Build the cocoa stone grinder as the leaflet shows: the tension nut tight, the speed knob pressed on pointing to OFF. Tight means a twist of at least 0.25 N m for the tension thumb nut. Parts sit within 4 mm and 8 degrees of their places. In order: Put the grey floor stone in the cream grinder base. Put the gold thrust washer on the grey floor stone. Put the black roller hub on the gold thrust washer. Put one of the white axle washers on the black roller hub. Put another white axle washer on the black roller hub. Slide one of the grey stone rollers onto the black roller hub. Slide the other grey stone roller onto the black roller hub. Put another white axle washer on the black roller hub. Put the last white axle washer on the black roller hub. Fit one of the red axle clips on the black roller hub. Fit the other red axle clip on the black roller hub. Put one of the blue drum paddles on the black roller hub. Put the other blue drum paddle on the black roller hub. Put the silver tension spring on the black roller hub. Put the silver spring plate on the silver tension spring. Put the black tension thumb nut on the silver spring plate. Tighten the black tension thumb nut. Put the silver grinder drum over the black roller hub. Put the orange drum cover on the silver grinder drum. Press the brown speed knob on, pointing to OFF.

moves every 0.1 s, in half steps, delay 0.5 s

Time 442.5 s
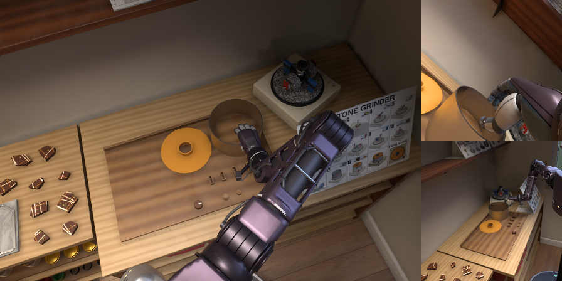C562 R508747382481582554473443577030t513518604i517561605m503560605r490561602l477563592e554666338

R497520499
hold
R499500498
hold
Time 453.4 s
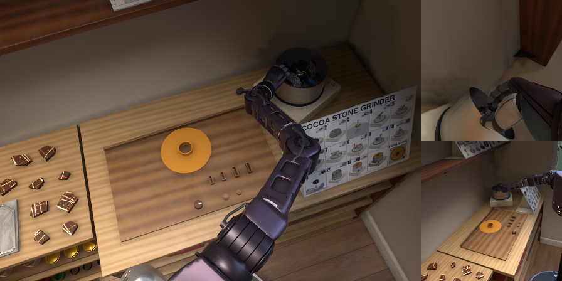C562 R543736437536578551543438565028t513519605i518560606m503559605r489557602l477560592e544695339

Rr500501497
Rr500500498l500501498
Rl501500499
hold
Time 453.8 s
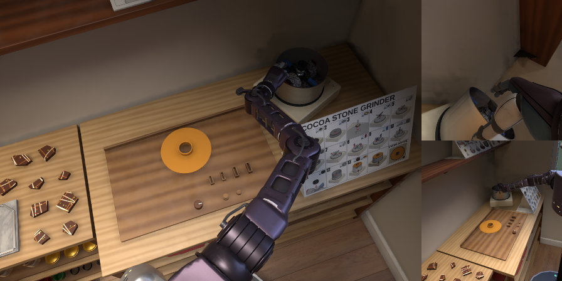C562 R543736437536578551543438565081t513492604i520587605m505587606r492533563l482532562e544695339

Rl500500499
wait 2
R473508484494492502500t500506501i500494501m500496499
R448518472488482500500
R427526461483472499500t500505501m500496500
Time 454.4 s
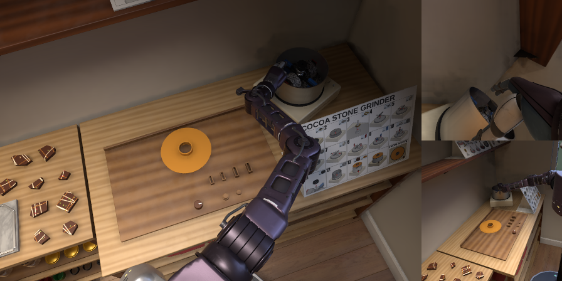C562 R543736437536578551543438565081t512490603i520589604m505589606r491534555l482533550e544695339

R418530458479468501500t500505501i500498500
R412532457479466501500t500501500i500499500m500497500
R411532458478466502500i500501500m500498500
R410532456477466501500i500501500
R408532457477466501500t500499500
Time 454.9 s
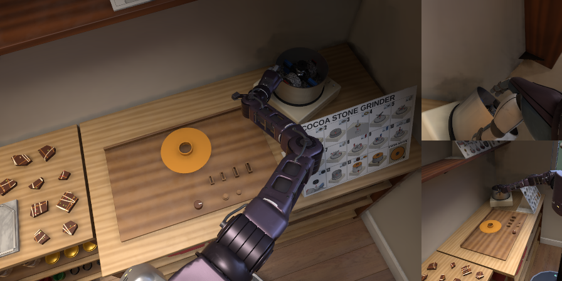C562 R536738433531581550537441572077t513495604i520583605m505585605r491534555l482533550e546694339

R408534457478466502500
R409534459478466502500
R412530460479466501500e483512506
R409530459479466501500
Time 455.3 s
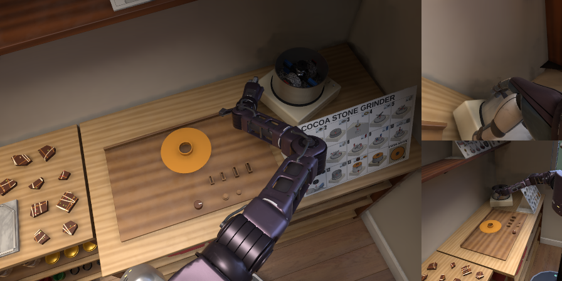C562 R518745424520588543518453586073t513497604i520583605m505583605r491534555l482533550e548692338

R407532460479466501500
R407532460478466502500
R410532461478466502500
R411532458479466501500
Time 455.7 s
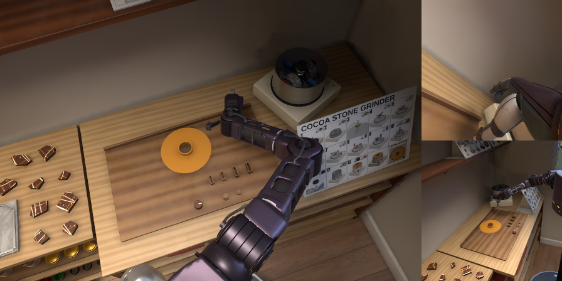C562 R502751416512593534499466594074t513496604i520583605m505583605r491534555l482533550e546695338

R410532456478466500500
R411530458479466501500
R422526465482472502500
R439522473485478503500
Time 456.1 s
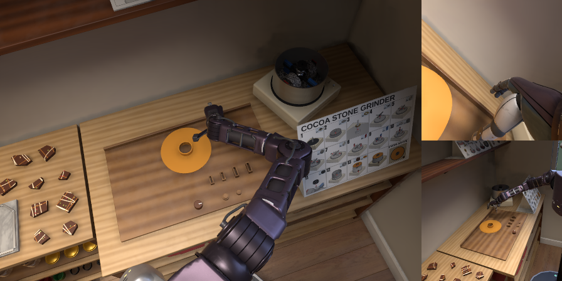C562 R483758407504598522477480595074t513496604i520583605m505583605r491534555l482533550e540700339

R464512485491488501500
R486504493
hold
hold
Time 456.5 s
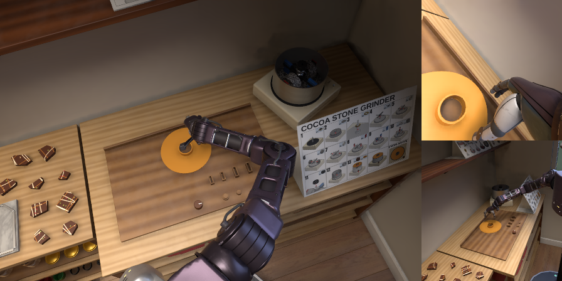C562 R463766397500600506452495588074t513496604i520583605m505583605r491534555l482533550e531705340

R502498499
hold
hold
R502498499
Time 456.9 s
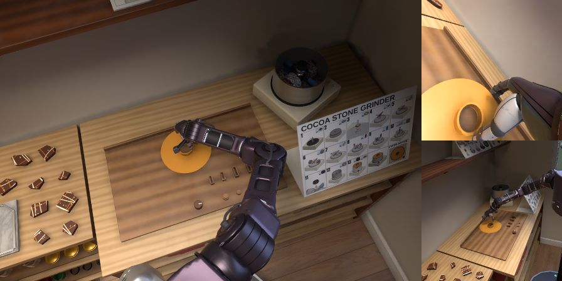C562 R456768395500600500445500584074t513496604i520583605m505583605r491534555l482533550e525708341

hold
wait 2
R492524481
R488546467
R489552472
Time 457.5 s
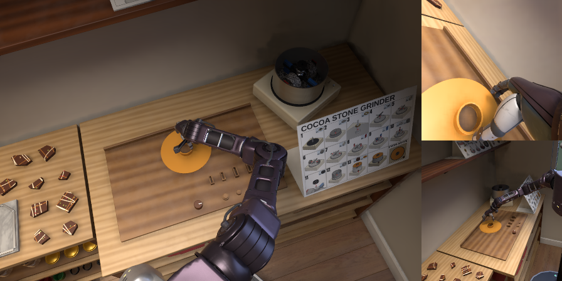C562 R457768395500600500446500584074t513496604i520583605m505583605r491534555l482533550e526707341

R496540486
R500524496
hold
hold
hold
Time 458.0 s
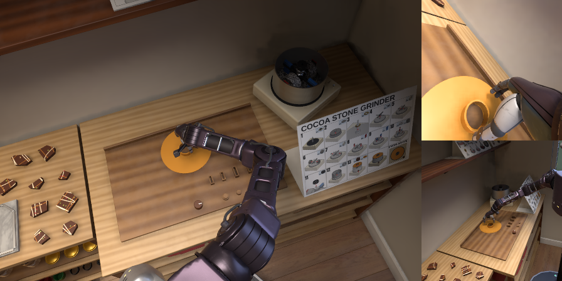C562 R456772393500600500446500584074t513496604i520583605m505583605r491534555l482533550e525710340

hold
hold
R498498497
hold
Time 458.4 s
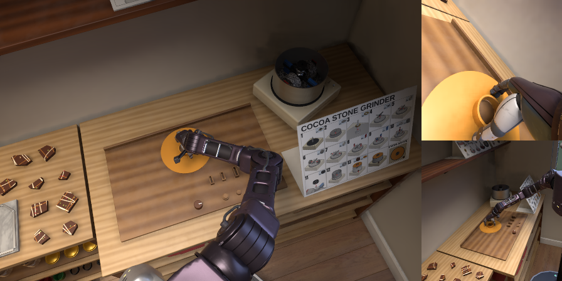C562 R456779390500600500446500584074t513496604i520583605m505583605r491534555l482533550e523713338

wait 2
Rt500506500i500495500m500495500
hold
Ri500495500m500495500
Rt500505500i500496500m500495500
Rt500505500i500495500m500495500
Rt500505500i500495500m500495500
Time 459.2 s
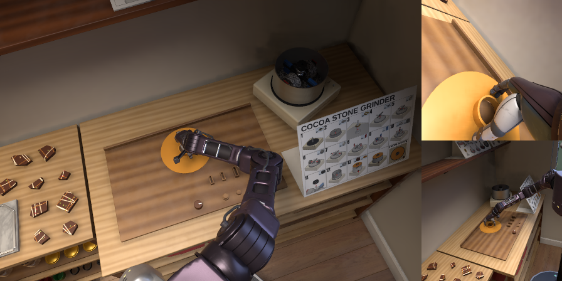C562 R455778390500600500446500584074t513496604i520583605m505583605r491534555l482533550e523713338

Rt500505500i500495500m500495500
Rt500505500i500495500m500495500
Rt500501500i500495500m500495500
Ri500500499m501500500
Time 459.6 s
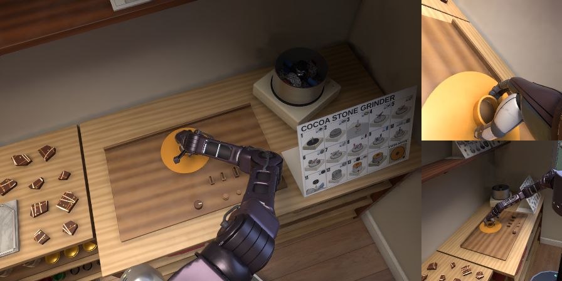C562 R455778390500600500446500584060t513503604i520576605m505576605r491534555l482533550e523713338

Rt500509500i500497500m500496500r500500499
Rt501520498i499494500m500493499r500500498l501500498
Rt501525496i499490499m500489497r500500497
Ri499489499
Rt501523496i499487499m500486497r500500498l501500498
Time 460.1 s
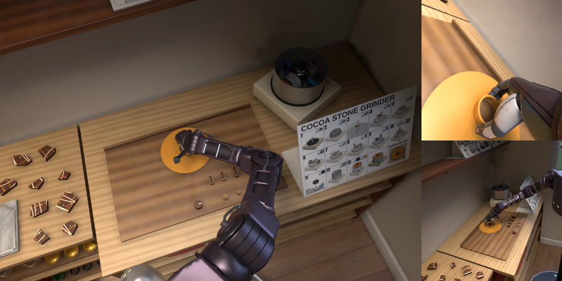C562 R455779390500600500446500584051t513507604i520570605m505571605r491534555l482533550e523713338

Rr500500498
R499488498r500500498l501500498
R499470498t501524496r500500498l500500498
R499454498
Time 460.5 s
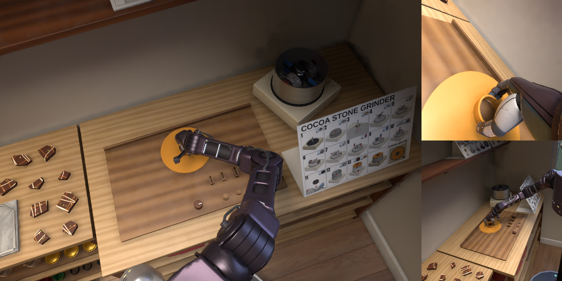C562 R455779390500600500446500584048t513509604i520570605m505571605r491533553l482533548e523713338

R502446499m500487498r500500498l500500498e517470515
R501456497
hold
R499494498
hold
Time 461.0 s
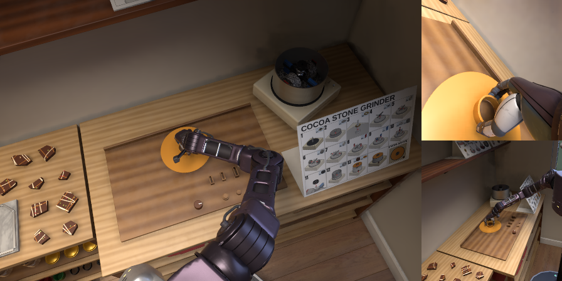C562 R455776390500600500446500584048t513509605i520569605m505570605r492533551l483533546e524712338

hold
R514478517500504500500
R529456538500508500500
R538438554500512500500
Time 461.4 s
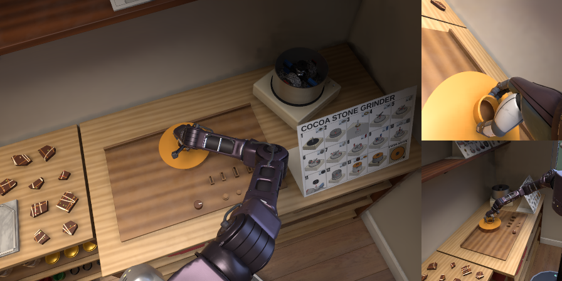C562 R455768390500600500446500584048t513509605i520569606m505570606r492533549l482533544e527708340

R542430561500516500500t502524496m500487497r500501499l500501499
R545424566502516499500
R545426566502516499500
R548426567500516500500
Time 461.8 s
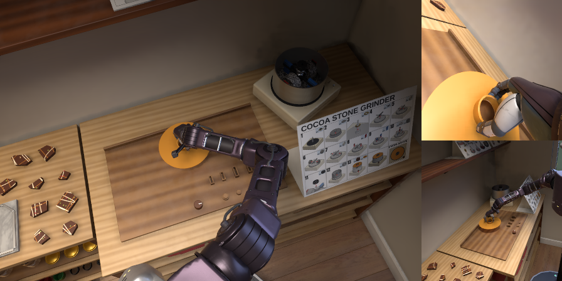C562 R455768390500600500446500584048t513509605i520569606m505570606r492533549l482533544e527707341

R548424567500518500500
R547424565502518499500r500501499l500501500
R547422565502518499500
R547422565502516499500
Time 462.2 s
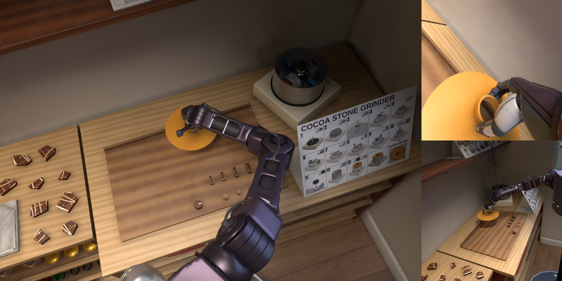C562 R464754404500600500455500589048t513509605i520569606m505570606r492534548l482534543e529699344

R544426564502516499500
R537436553502514499500r499501500
R527450538500510500500
R516470521502506499500
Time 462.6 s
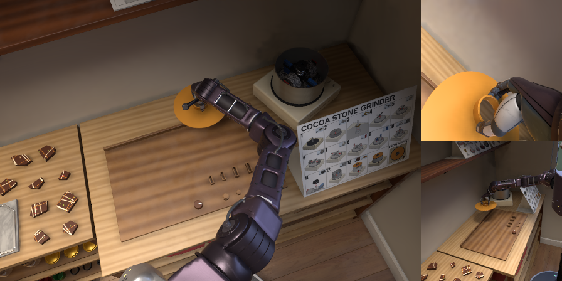C562 R474739418500600500466500594048t513509605i520569606m505570606r492534548l482534543e529693347

hold
hold
hold
hold
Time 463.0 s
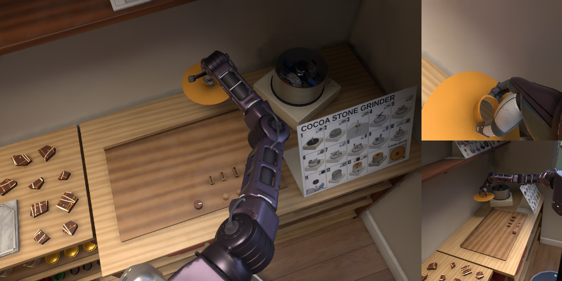C562 R483725432500600500477500597048t514509605i520569606m505570606r492535547l482535543e523687351

hold
R500496496
hold
hold
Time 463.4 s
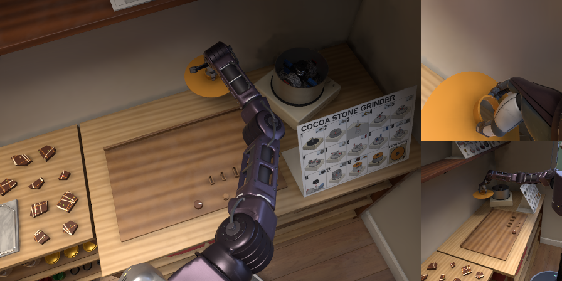C562 R485721435500600501479499598048t514509605i520569606m505570606r491536547l482535543e520685352

hold
B499498499
B496491496
B491480491
B486470487
B482461484
B478455482
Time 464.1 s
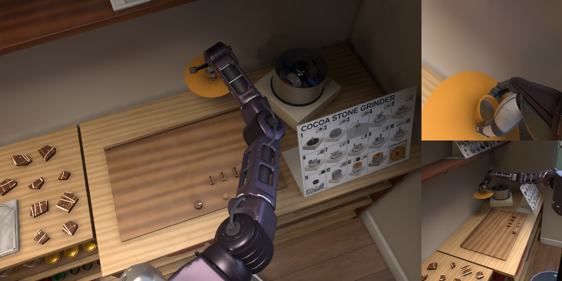C562 R485721435501600501479499598048t514509605i520569606m505570606r491536547l482535543e521685352

Rt500524496i499489499 B476451480
B476450480
R498496494500500500500 B476451480
R496496495 B477453481
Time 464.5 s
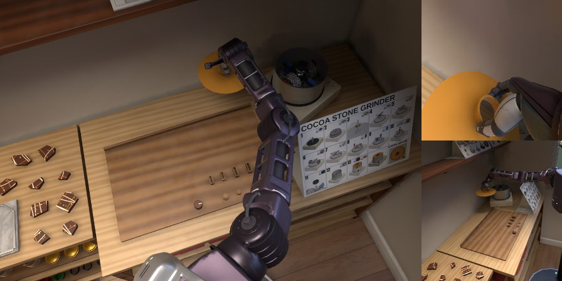C562 R500721439501600501482499598048t514509605i520569606m505570606r491536547l482535543e531685355

B480458483
B484466486
B488475489
B493485494
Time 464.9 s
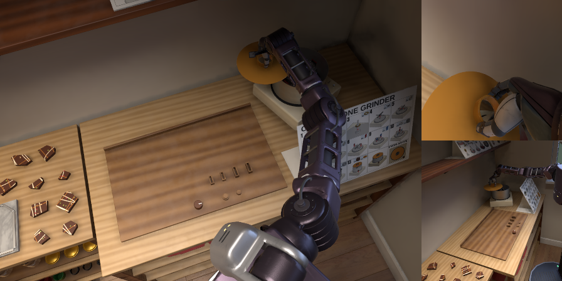C562 R535721447500600501488499599048t513509605i521569606m505570606r491536547l482535543e560685361

hold
hold
hold
hold
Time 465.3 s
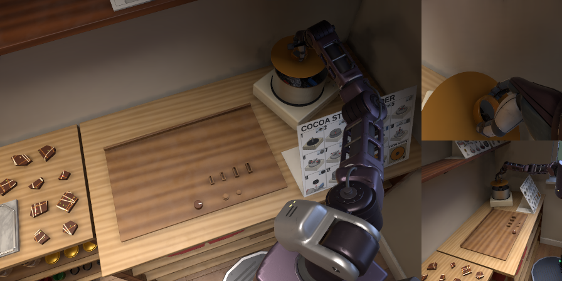C562 R564721452500600501493499600048t513509605i521569606m505570606r491536547l482535543e585685365

hold
hold
hold
hold
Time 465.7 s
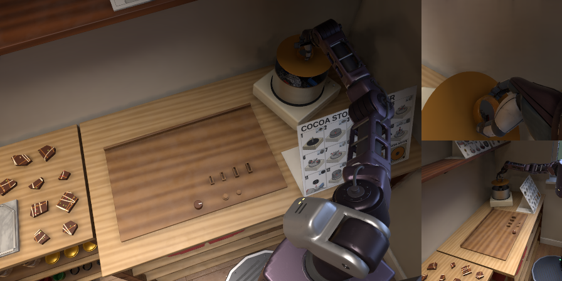C562 R566721452501600501494499600048t513509605i521569606m505570606r491536547l482535543e591685365

R495524497
R492546499
R494540500
Rt502524496
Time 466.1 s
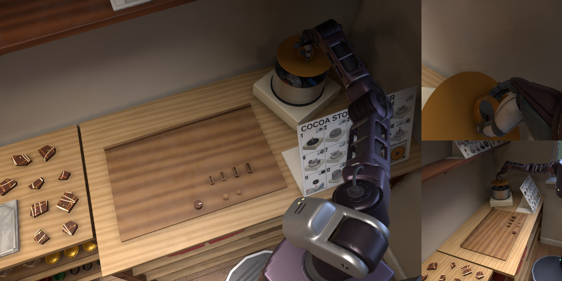C562 R567721452500600500494500600048t513509605i521569606m505570606r491536547l482535543e590685365

R499500496
hold
hold
R503518495501502502500
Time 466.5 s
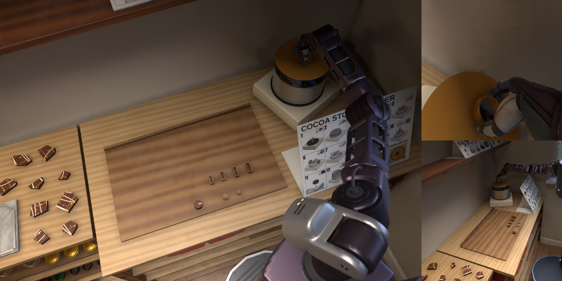C562 R566727452500600500494500600048t513509605i521569606m505570606r491536547l482535543e589687365

R505536493
R505530493
hold
hold
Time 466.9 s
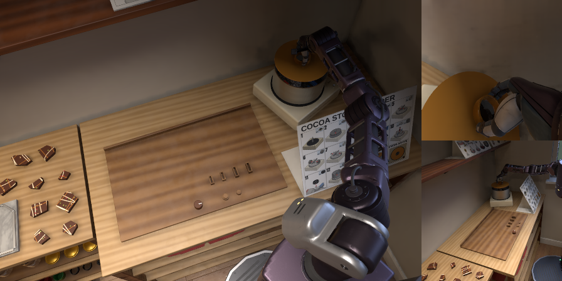C562 R566728452501600501494499600048t513509605i521569606m505570606r491536547l482535543e589688365

hold
hold
R500504497
R500512497498500501500
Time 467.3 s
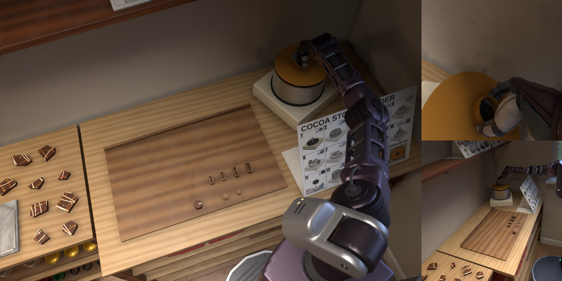C562 R567734452500600501495499600048t513509605i521569606m505570606r491536547l482535543e589690364

R499516496
R500512497500498500500
R502506496
hold
R499498496
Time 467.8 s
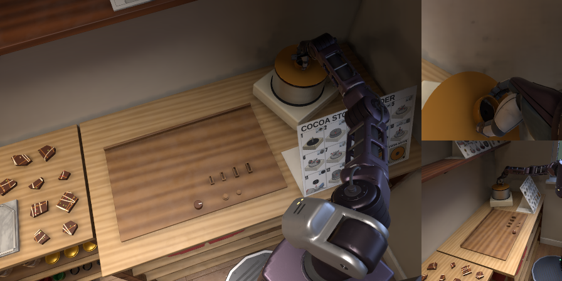C562 R567734452500600501495499600048t513509605i521569606m505570606r491536547l482535543e589690364

hold
hold
Rt500512499i499494500m500493499
Rt500499500i500499500m500499500
